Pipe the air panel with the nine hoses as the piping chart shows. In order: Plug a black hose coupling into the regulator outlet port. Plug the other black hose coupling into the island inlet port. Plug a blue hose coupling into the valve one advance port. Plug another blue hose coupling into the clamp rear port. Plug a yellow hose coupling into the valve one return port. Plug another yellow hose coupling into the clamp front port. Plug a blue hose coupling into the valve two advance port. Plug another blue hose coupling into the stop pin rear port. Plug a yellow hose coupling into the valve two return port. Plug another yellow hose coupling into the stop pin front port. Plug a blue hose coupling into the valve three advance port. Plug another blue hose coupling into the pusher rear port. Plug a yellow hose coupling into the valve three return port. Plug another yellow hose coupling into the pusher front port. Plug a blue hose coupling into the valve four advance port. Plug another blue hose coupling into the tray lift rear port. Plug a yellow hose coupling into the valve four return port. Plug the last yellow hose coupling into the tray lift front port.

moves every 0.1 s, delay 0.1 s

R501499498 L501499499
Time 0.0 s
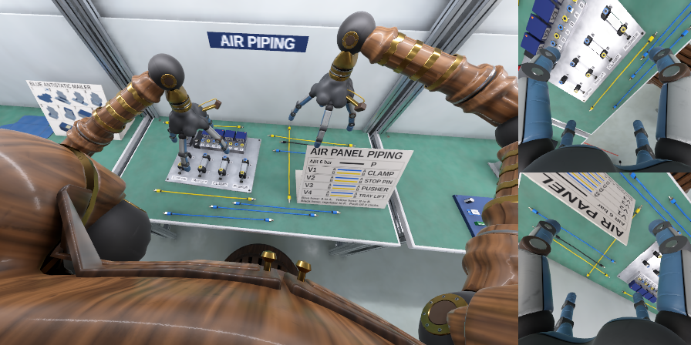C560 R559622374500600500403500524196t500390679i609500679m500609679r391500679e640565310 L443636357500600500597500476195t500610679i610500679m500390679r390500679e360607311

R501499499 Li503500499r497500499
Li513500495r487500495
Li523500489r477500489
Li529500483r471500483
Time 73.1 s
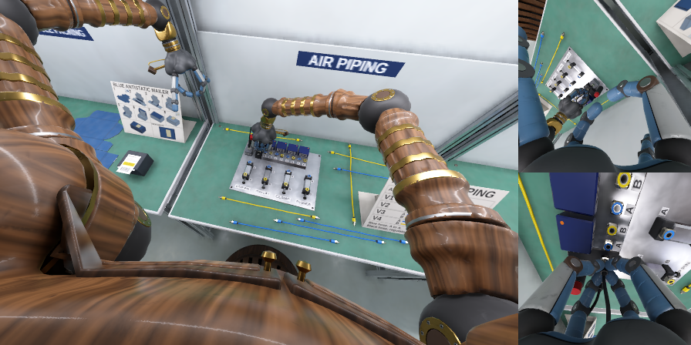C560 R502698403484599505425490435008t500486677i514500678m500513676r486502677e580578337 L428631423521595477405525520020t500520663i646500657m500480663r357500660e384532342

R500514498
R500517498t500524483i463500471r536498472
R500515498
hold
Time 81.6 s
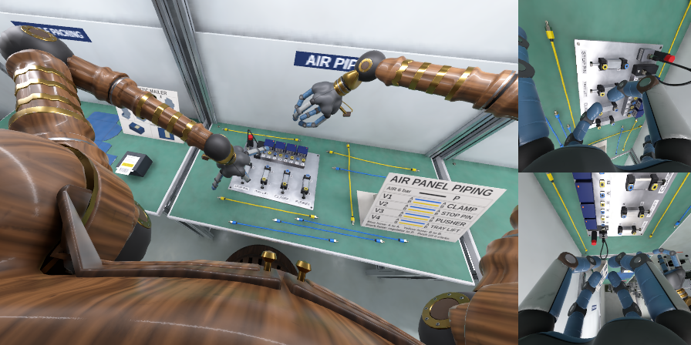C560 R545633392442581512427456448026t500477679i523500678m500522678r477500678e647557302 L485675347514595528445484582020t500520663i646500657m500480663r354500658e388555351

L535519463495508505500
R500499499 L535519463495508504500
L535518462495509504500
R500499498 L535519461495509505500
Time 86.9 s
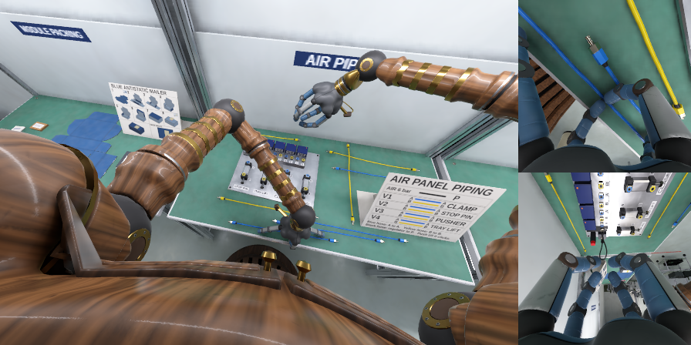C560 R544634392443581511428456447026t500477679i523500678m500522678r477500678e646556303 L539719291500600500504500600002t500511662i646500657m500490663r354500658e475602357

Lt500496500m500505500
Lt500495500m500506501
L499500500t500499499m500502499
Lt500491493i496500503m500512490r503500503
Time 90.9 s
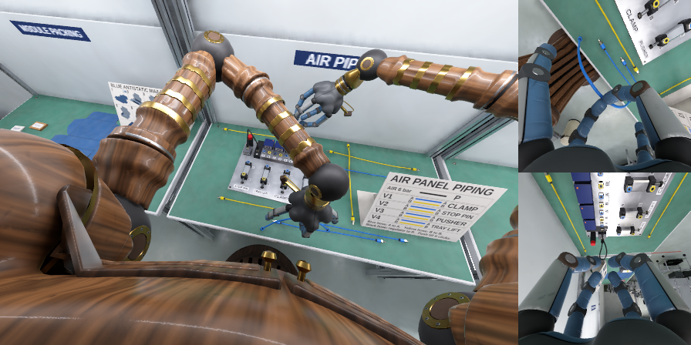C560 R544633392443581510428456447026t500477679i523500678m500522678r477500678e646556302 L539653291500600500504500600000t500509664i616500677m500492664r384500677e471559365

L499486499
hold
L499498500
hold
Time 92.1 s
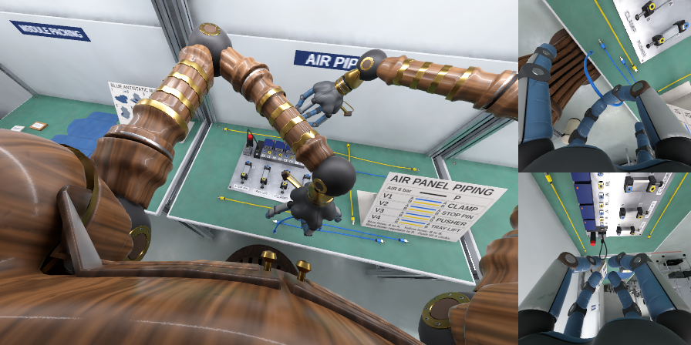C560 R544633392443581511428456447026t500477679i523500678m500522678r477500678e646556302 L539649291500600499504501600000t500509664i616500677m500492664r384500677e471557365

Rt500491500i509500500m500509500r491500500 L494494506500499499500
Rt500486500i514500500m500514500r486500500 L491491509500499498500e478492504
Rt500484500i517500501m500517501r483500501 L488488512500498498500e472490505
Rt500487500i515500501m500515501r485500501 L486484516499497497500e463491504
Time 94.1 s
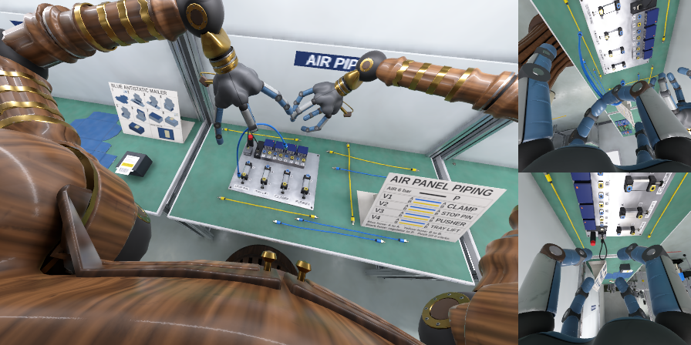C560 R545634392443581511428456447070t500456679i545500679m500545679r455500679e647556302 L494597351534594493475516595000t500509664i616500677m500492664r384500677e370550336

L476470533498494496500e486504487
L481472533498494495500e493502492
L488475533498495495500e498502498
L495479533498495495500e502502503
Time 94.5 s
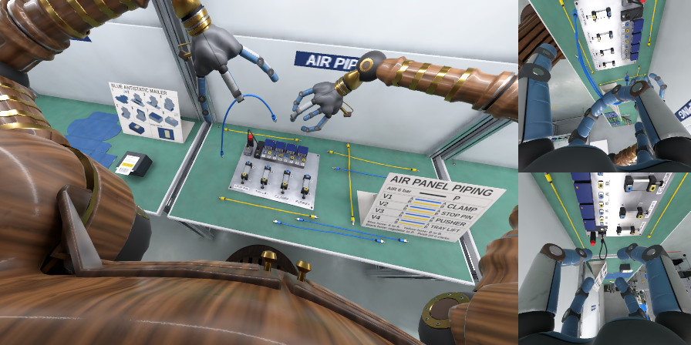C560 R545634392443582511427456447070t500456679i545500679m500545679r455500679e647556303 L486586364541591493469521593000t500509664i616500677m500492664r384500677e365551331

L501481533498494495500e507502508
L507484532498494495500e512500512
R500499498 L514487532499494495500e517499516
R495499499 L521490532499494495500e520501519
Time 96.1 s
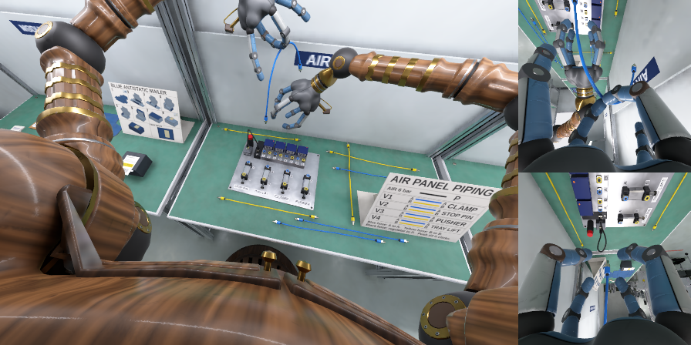C560 R525633396443582510427456447070t500456679i545500679m500545679r455500679e635554313 L521575412563578498453540579000t500509664i616500677m500492664r384500677e396553354

hold
L500499498501500499500
hold
hold
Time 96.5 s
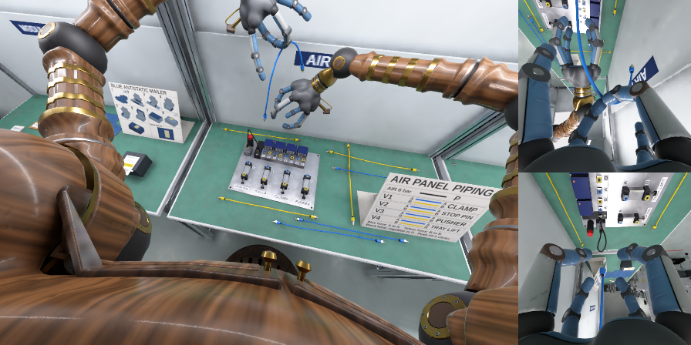C560 R525633396443582511428456447070t500456679i545500679m500545679r455500679e635554313 L521576412564577499453540579000t500509664i616500677m500492664r384500677e396554354

hold
L502498498
R502499499 L502498497
hold
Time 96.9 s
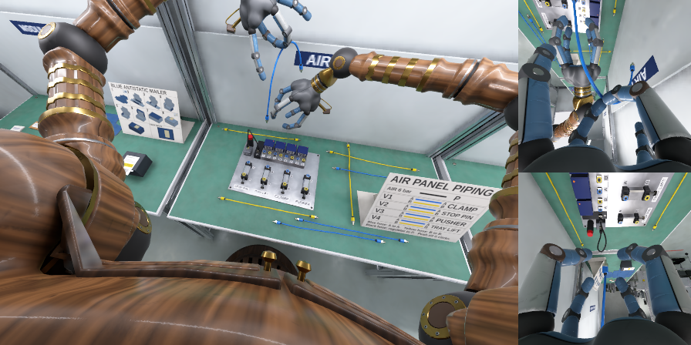C560 R525633396443582510428456447070t500456679i545500679m500545679r455500679e635554313 L521575412564577499453540579000t500509664i616500677m500492664r384500677e396554354

hold
hold
hold
hold
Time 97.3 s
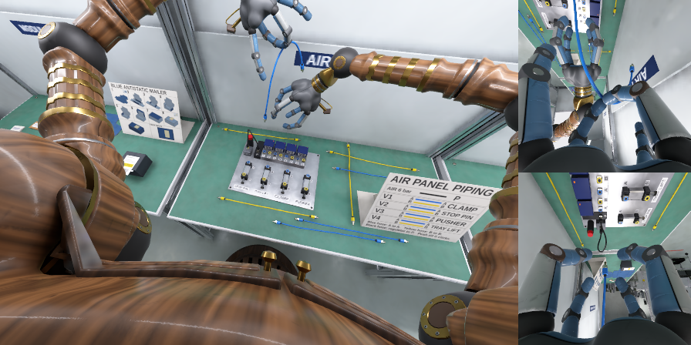C560 R525633396443581510428456447070t500456679i545500679m500545679r455500679e635555313 L521575412564577499453540579000t500509664i616500677m500492664r384500677e396554354

hold
hold
hold
hold
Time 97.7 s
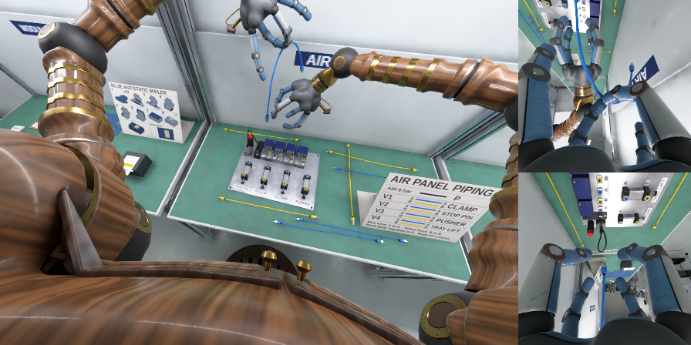C560 R525633396443581510428456447070t500456679i545500679m500545679r455500679e635555313 L521575412564577499453540579000t500509664i616500677m500492664r384500677e396554354

R487501502t500502500i497500500m500498500r503500500
R473503505501500499500t500505500i494500500m500494500r506500500e479503517
R468505507t500505500e475501519 L500499499
R471505506501500499500t500505500i494500500m500494500r506500500e476501517
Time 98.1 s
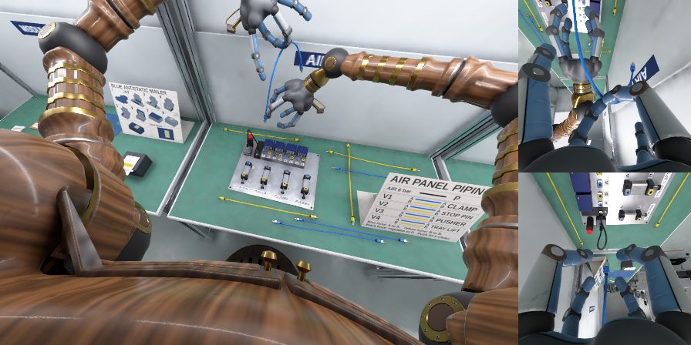C560 R516635398444582511427457447061t500460679i540500679m500541679r460500679e628555318 L521576412564577499453540579000t500509664i616500677m500492664r384500677e396554354

R478507504t500503499i494500498m500495498r506500498
R486508502t500509496i485500494m500486494r515500494
R494504500t500501500i499500500m500499500r501500500
Ri503500502r497500502
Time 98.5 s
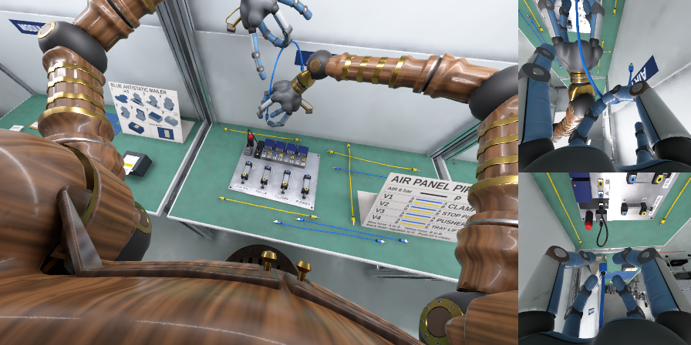C561 R509638400444582511427458446045t500467677i530500676m500531676r470500676e623555322 L522575412564577499453540579000t500509664i616500677m500492664r384500677e396553354

R501499498i507500503r493500503
hold
hold
R500499499t500504500i495500500m500496500r505500500
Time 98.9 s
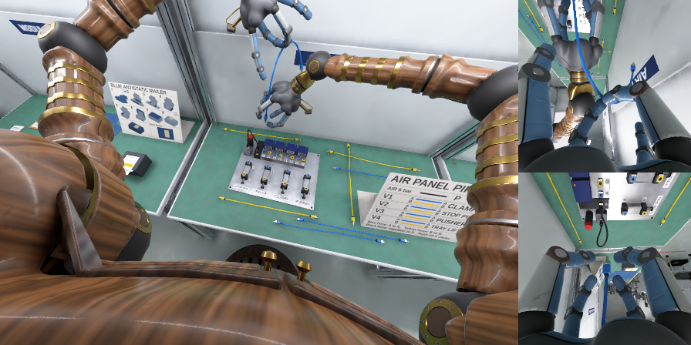C560 R509638400444582511427458446053t500463679i537500679m500536679r464500679e623555322 L521575412564577499453540579000t500509664i616500677m500492664r384500677e396553354

Rt500509500i489500500m500490500r511500500
Rt500511500i488500500m500488500r512500500
Rt500512500i487500500m500488500r513500500
Rt500512500i487500499m500487499r513500499
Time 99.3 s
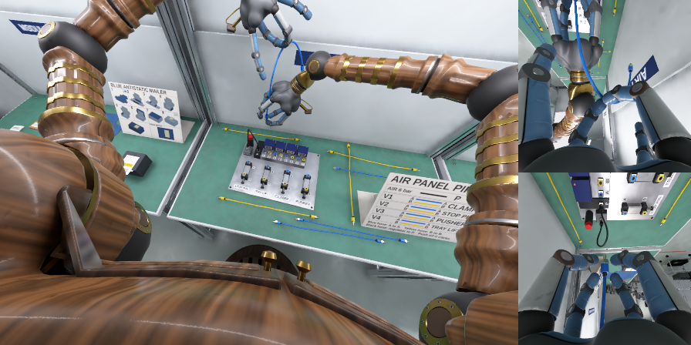C560 R509638400444582511427458446031t500475679i525500679m500525679r475500680e623555322 L521575412564577499453540579000t500509664i616500677m500492664r384500677e396553354

Rt500512500i488500499m500488499r512500499
Rt500505500i494500499m500494500r506500499
Rt500504500i499500500m500495500r502500500
Rt500505496i491500495m500492495r509500495
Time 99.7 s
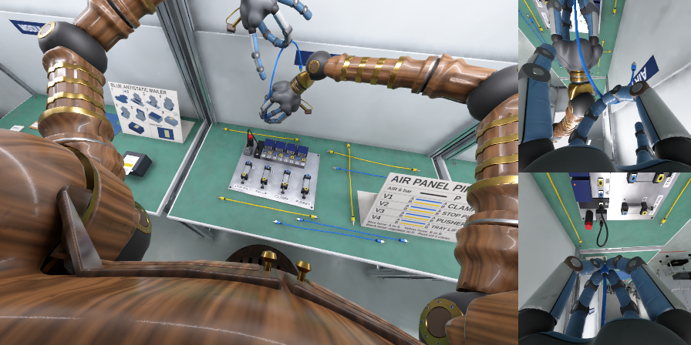C560 R509638400444582511427458446014t500483679i517500680m500517680r483500680e623555322 L521575412564577499453540579000t500509664i616500677m500492664r384500677e396553354

Rt500512493i481500489m500483489r518500489
Rt500515490i477500485m499479485r523500485
Rt500515490i476500484m499479486r523500485
Rt500516490i475499484m499478486r523501485
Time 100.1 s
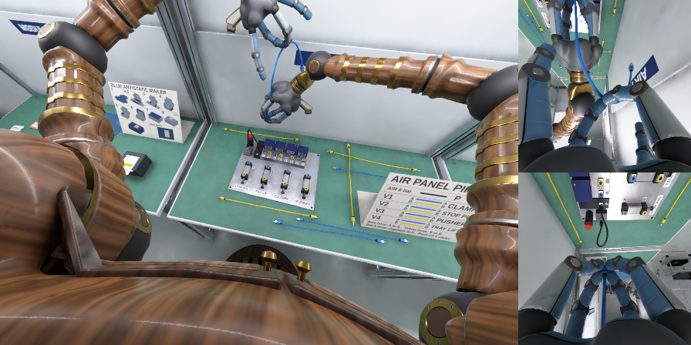C560 R509638400444582511427458446009t500485678i515501678m501514677r486500678e623555322 L521575412564577499453540579000t500509664i616500677m500492664r384500677e396553354

hold
Ri475499484
hold
hold
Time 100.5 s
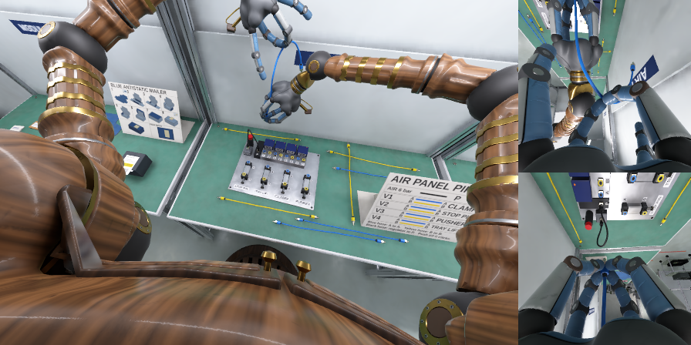C560 R509638400444582511427458446009t500485678i515501678m501514677r486500678e623555322 L521575412564577499453540579000t500509664i616500677m500492664r384500677e396553354

hold
hold
hold
hold
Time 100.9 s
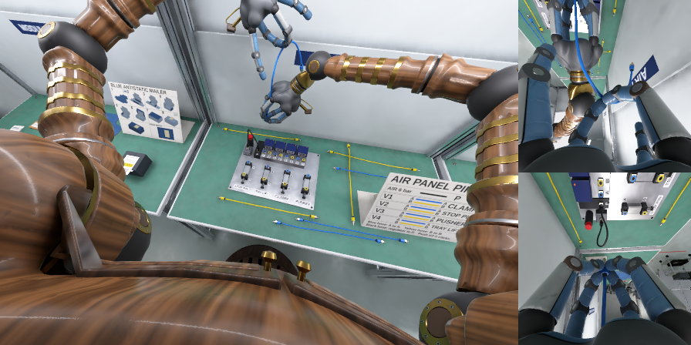C560 R509638400444582511427458446009t500485678i515501678m501514677r486500678e623555322 L521575412564577499453540579000t500509664i616500677m500492664r384500677e396553354

hold
R501506498500502499500 L498507499501501499500
R501514499500503498500i475498483m498479486 L495517500503501499500
R499521499499504497500e490502506 L491527502504502498500e490522497
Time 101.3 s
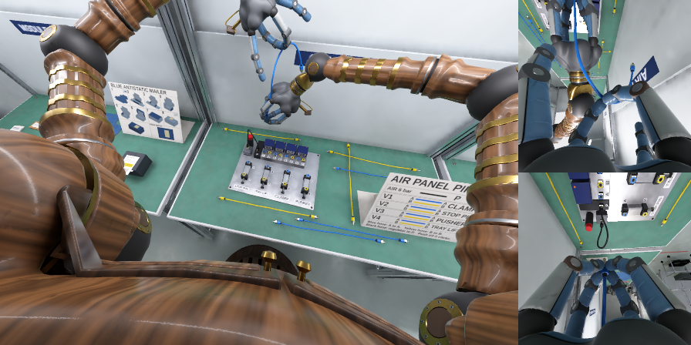C560 R509641400446583513425459448009t500485678i515501678m501514677r486500678e622556322 L520579413564576500455538580000t500509664i616500677m500492664r384500677e394557354

R499527499498506496500e487501508 L488534504505503496500e486529495
R499532499499507495500e484503509 L486540504506503496500e486537491
R500536499499508494500e482504510 L484544505507503496500e485542489
R500537499499508494500e479504511 L484546505507504495500e486544487
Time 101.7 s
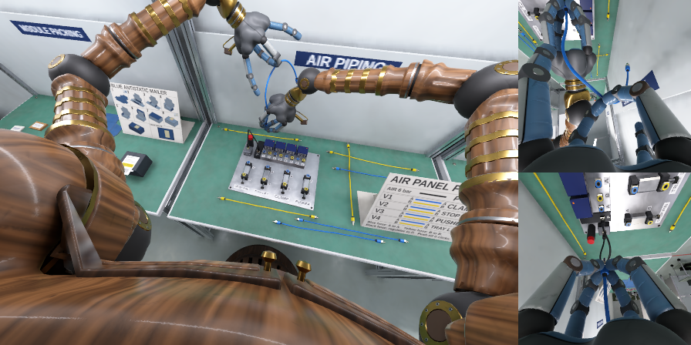C560 R509656400453587515418463457009t500485678i515500678m501514677r486500678e616556326 L514597415569572503461533586000t500509664i616500677m500492664r384500677e387572349

R500538499498509494500e478506511 L484547505507504495500e488543486
R500538498498509495500e476507512 L485547504508504496500
R500537498499508495500 L485547505508503496500
R500536499499507494500 L485546505507503496500
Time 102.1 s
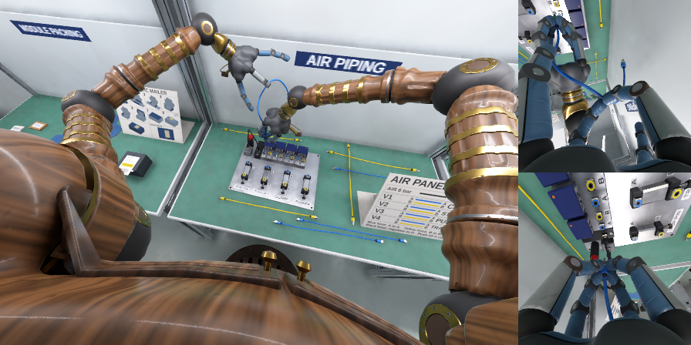C560 R509674401462591518410469469009t500485678i515500678m501514677r486500678e607558330 L507618418574567507468526591000t500509664i616500677m500492664r384500677e382591341

R500536499499506495500e476516510 L486544505507503496500e498540484
R500532499499505496500i475497483m497479486r522502486 L487539504506503496500e499534485
R500526498499504497500 L489534503505502497500e502530487
R501520498500503498500 L492525502504501498500e503521491
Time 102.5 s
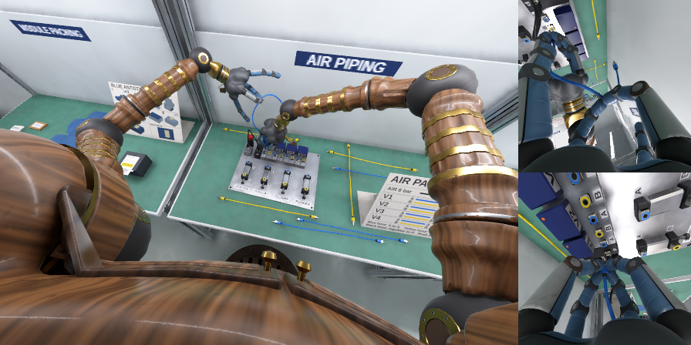C561 R509689401469593519406474477009t500485678i515500678m501514677r486500678e598563333 L501636421578561509474519595000t500509664i616500677m500492664r384500677e381607334

R501514498 L495517500503501499500e503514495
R501509499 L497511499502501499500e503509497
R501505499 L498507499
L499503499501500500500
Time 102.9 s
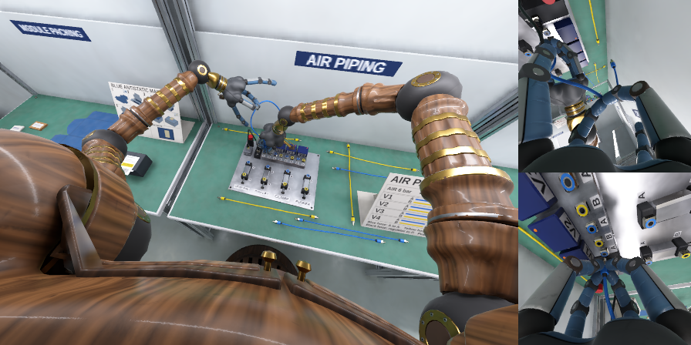C560 R509694401470594519406475478009t500485678i515500678m501514677r486500678e597566334 L500642421580560510476517596000t500509664i616500677m500492664r384500677e380611332

R500500498 L500500499
hold
hold
hold
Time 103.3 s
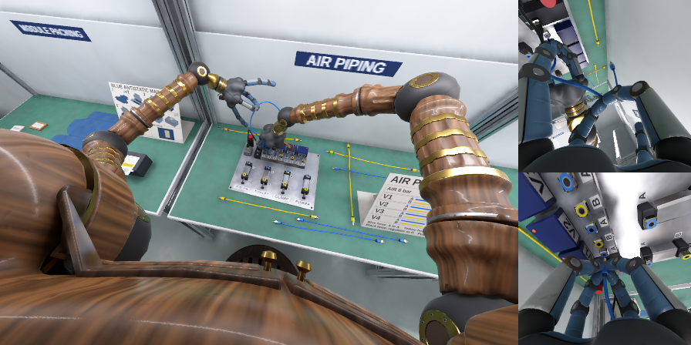C560 R509694401470594519406475478009t500485678i515500678m501514677r486500678e596567334 L499642421580560510476516596000t500509664i616500677m500492664r384500677e380612331

hold
hold
hold
Rt501516490i474496483m496479487
